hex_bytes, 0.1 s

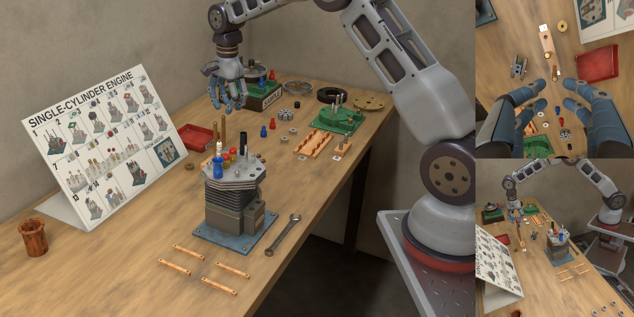R -28 592 1272, 0 100 0, -71 -1 71, 25, tips 19 -21 146, 18 21 147, -18 21 146, -18 -21 146. Base. Camera 761, 0 52 86, 100 0 0

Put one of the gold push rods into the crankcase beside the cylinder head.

80580183B7FF80E800CD0800800800800800800800800800800800800800800800
